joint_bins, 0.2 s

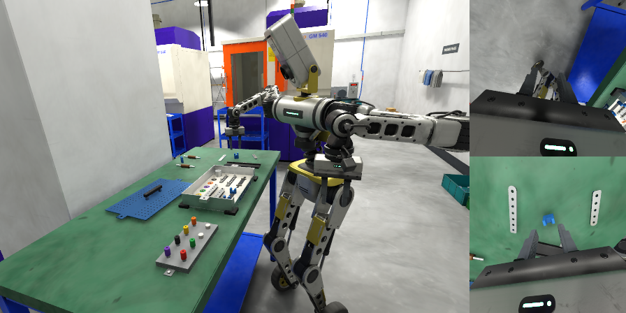R joints 75 132 -92 137 -93 73 -66, 149 -451 75, 0 0 -100, -95 32 0, 40. L joints 105 94 -97 126 94 -97 -107, 300 386 147, 0 0 -100, 65 -76 0, 39. Torso joints 425. Base. Camera 798 775 478, -44 -84 -32, -88 48 -5

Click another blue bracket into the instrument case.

126 129 119 126 122 119 123 93 128 129 128 128 128 128 128 91 128 128 128 128
